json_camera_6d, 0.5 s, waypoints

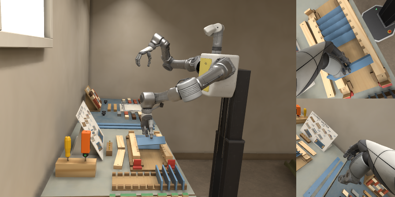R -33 -265 1987, -6 98 18, -94 0 -34, 62, tips 12 12 134, 25 90 136, 6 89 136, -11 90 131. L 15 231 1506, 15 87 -48, 24 -50 -83, 3, tips 17 -39 135, 26 -58 136, 7 -60 135, -11 -47 60. Base. Camera 1475, 6 -98 -18
{"right": {"position": [-0.033, -0.265, 1.987], "rotation": [0.337, 0.191, -0.922, -0.939, 0.002, -0.343], "gripper": 0.062, "thumb": [0.012, 0.012, 0.134], "index": [0.025, 0.090, 0.136], "middle": [0.006, 0.089, 0.136], "ring": [-0.011, 0.090, 0.131]}, "left": {"position": [0.015, 0.231, 1.506], "rotation": [0.959, -0.016, 0.282, 0.236, -0.500, -0.833], "gripper": 0.003, "thumb": [0.017, -0.039, 0.135], "index": [0.026, -0.058, 0.136], "middle": [0.007, -0.060, 0.135], "ring": [-0.011, -0.047, 0.060]}, "base": [0.000, 0.000, 0.000]}

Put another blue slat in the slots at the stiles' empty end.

{"right": {"position": [-0.034, -0.265, 1.988], "rotation": [0.337, 0.191, -0.922, -0.939, 0.002, -0.343], "gripper": 0.062, "thumb": [0.012, 0.012, 0.134], "index": [0.025, 0.090, 0.136], "middle": [0.006, 0.089, 0.136], "ring": [-0.011, 0.090, 0.131]}, "left": {"position": [0.015, 0.250, 1.525], "rotation": [0.984, -0.015, 0.176, 0.138, -0.558, -0.818], "gripper": 0.000, "thumb": [0.018, -0.053, 0.129], "index": [0.024, -0.051, 0.134], "middle": [0.006, -0.054, 0.132], "ring": [-0.011, -0.047, 0.060]}, "base": [0.000, 0.000, 0.000]}
